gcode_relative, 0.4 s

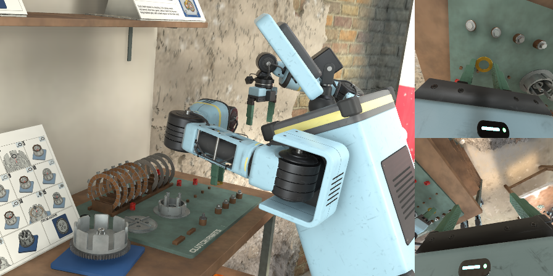R 480 -387 223, 0 0 -100, -16 -99 0, 110. L 460 -91 70, 1 0 -100, -14 99 0, 36. Base. Camera -372 1327 602, 51 -83 -24, -83 -54 9

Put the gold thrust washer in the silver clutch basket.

T2 G91 G1 X-0.1 Y70.1 Z38.5 A0.0 B0.0 C0.0 S1.2
